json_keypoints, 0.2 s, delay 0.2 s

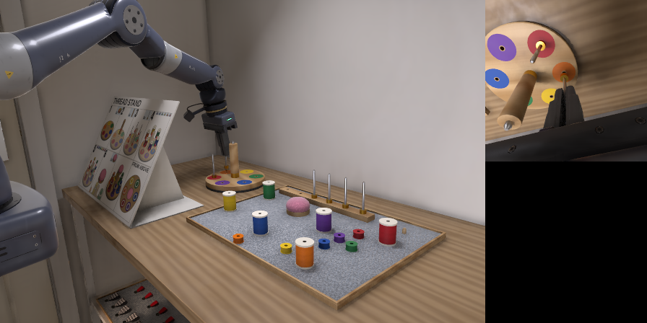R 747 144 87, 19 -3 -98, 16 99 0, 4. Base. Camera -19 -650 333, 70 67 -25, 68 -73 -5
{"arm": {"points": [724.2, 147.2, 204.5, 744.6, 131.7, 86.6, 748.4, 155.4, 86.7]}, "base": [0.0, 0.0, 0.000]}

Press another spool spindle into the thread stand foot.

{"arm": {"points": [724.7, 147.2, 198.5, 745.7, 133.9, 80.7, 748.9, 153.6, 80.7]}, "base": [0.1, 0.2, 0.000]}
